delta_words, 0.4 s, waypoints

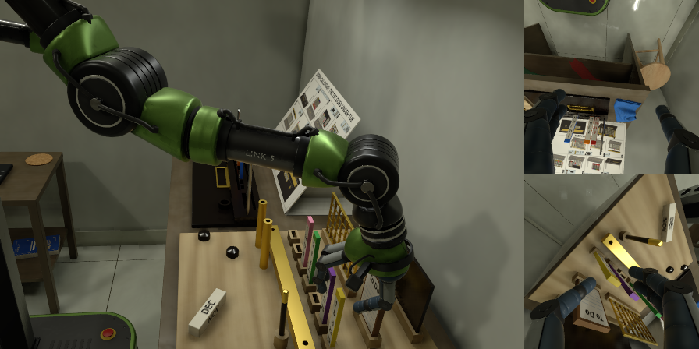R 164 486 519, -22 94 26, -83 -32 46, 48, tips 0 -30 146, 12 32 147, -12 38 146. L -349 464 1172, 47 88 7, -14 0 99, 126, tips 0 72 146, 12 -71 147, -12 -71 147. Base. Camera 1423, 4 48 88, 100 -7 0

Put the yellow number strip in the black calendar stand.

R cw 1 close 36t500524499i500475498m500500500 L right 0 tipaway 0 close 1t500500500i500501500m500500501 B500500500
